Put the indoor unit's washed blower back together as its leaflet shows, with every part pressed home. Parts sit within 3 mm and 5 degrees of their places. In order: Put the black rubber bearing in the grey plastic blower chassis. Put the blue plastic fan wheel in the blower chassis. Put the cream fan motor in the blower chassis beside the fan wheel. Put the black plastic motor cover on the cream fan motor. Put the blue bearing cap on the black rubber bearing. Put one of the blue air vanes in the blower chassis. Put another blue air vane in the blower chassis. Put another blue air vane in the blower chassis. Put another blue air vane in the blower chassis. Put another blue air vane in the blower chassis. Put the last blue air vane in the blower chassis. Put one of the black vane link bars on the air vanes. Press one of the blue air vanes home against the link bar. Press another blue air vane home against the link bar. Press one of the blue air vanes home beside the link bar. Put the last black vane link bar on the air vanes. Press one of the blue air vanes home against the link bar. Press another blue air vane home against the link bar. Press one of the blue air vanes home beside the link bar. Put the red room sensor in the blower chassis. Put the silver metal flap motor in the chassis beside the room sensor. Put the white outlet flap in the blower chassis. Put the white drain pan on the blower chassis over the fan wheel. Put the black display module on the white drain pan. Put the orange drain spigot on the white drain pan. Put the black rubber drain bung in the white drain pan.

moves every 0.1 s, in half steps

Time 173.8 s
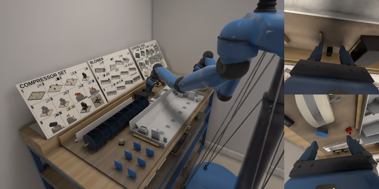C527 R603644593470590530429500429094e636643517 L506660570468592524439500421054e553605481

L491498509502500503500
L491500509502500503500
L491498509502500503500
L493500507502500503500
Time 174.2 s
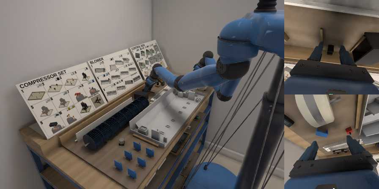C527 R603644593470590530429500429094e636643517 L504660572466590526439500421054e552604482

L491498509502498503500
L491500509502498503500
L491498509502500503500
L493498507502500503500
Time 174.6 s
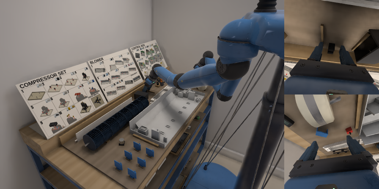C527 R603644593470590530429500429094e636643517 L502660573464589527440500420054e551601483

L493496510
L493498507502500503500
L495498503
hold
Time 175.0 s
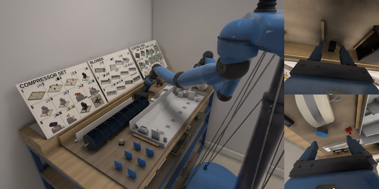C527 R603644593470591530429500429094e636643517 L500659575462588528440500420054e551599484

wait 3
L500500500500500500460
L500500500500500500460
L500498500500500500460
hold
hold
